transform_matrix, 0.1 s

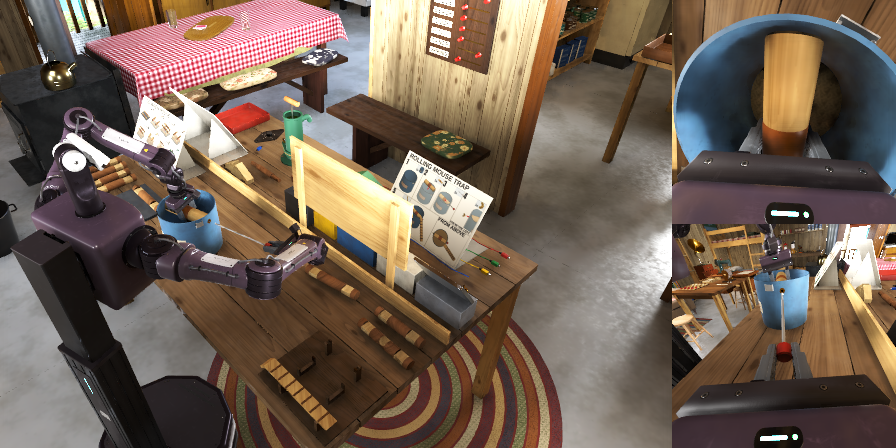R 450 -264 155, 1 95 -30, 100 0 0, 21. L 455 124 132, 17 0 -99, -99 1 -17, 48. Base. Camera -572 -1175 1339, 66 41 -63, 52 -85 -1
right matrix: -0.001 1.000 0.006 0.450 0.299 -0.005 0.954 -0.264 0.954 0.003 -0.299 0.155; gripper: 0.021
left matrix: -0.005 -0.986 0.166 0.455 -1.000 0.006 0.004 0.124 -0.005 -0.166 -0.986 0.132; gripper: 0.048
base: 0.000 0.000 0.000

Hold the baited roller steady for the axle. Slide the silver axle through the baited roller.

right matrix: -0.001 1.000 0.006 0.451 0.298 -0.005 0.955 -0.264 0.955 0.002 -0.298 0.155; gripper: 0.000
left matrix: -0.005 -0.986 0.165 0.455 -1.000 0.006 0.003 0.124 -0.004 -0.165 -0.986 0.132; gripper: 0.038
